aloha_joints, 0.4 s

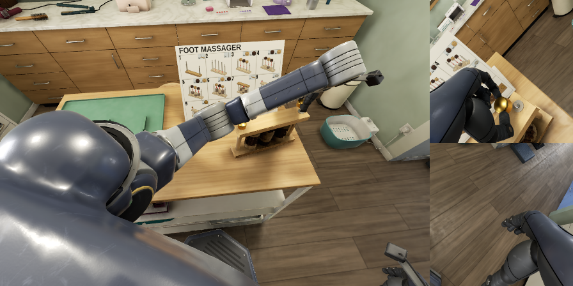R joints 35 -11 0 136 0 -100 0, 276 -329 888, -17 12 -98, 80 -56 -21, 96, tips 15 -12 123, 21 106 124, 4 106 125, -13 107 122, -28 104 102. L joints -2 68 -45 71 11 -106 62, 609 41 1043, 0 0 -100, -91 -42 0, 12, tips 18 -27 107, 18 -65 108, 6 -45 63, -10 -43 56, -22 -42 51. Torso joints 597. Base. Head 33 56. Camera 93 39 1446, 47 31 -83, 55 -83 0
[-0.030, 1.180, -0.778, 1.243, 0.189, -1.853, 1.077, 0.13, 0.018, -0.027, 0.107, 0.018, -0.065, 0.108, 0.006, -0.045, 0.063, -0.010, -0.043, 0.056, -0.022, -0.042, 0.051, 0.616, -0.184, 0.001, 2.368, 0.002, -1.747, 0.000, 1.00, 0.015, -0.012, 0.123, 0.021, 0.106, 0.124, 0.004, 0.106, 0.125, -0.013, 0.107, 0.122, -0.028, 0.104, 0.102, 0.597, 0.000, 0.000, 0.000, 0.584, 0.970]

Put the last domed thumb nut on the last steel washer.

[-0.065, 1.179, -0.782, 1.194, 0.179, -1.822, 1.096, 0.00, 0.018, -0.033, 0.105, 0.019, -0.057, 0.104, 0.007, -0.045, 0.063, -0.010, -0.043, 0.056, -0.021, -0.041, 0.051, 0.615, -0.184, 0.001, 2.368, 0.002, -1.747, 0.000, 1.00, 0.015, -0.012, 0.123, 0.021, 0.106, 0.124, 0.004, 0.106, 0.125, -0.013, 0.107, 0.122, -0.028, 0.104, 0.102, 0.597, 0.000, 0.000, 0.000, 0.583, 0.969]
